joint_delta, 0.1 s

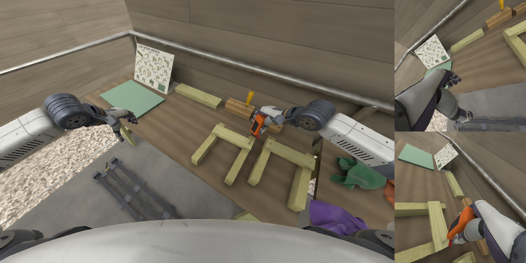R joints 33 71 -38 121 59 -52 33, 510 -269 235, 9 16 -98, 95 27 13, 39, tips 8 15 127, 21 69 129, 3 68 124, -10 42 58, -22 41 53. L joints 37 74 -37 128 60 -67 35, 467 290 255, 0 0 -100, -97 26 0, 81, tips 15 1 124, 21 -95 125, 4 -95 126, -12 -96 122, -28 -97 106. Torso joints 740. Base. Head 0 52. Camera 120 3 685, 62 0 -79, 0 -100 0

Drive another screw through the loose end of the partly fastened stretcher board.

R487495493489484507514485t503521499i499492499m501485494r500500500l500500500 L507488498494498488497501t500500500i500500500m500500500r500501500l500500500 T499 B500500500 E499500
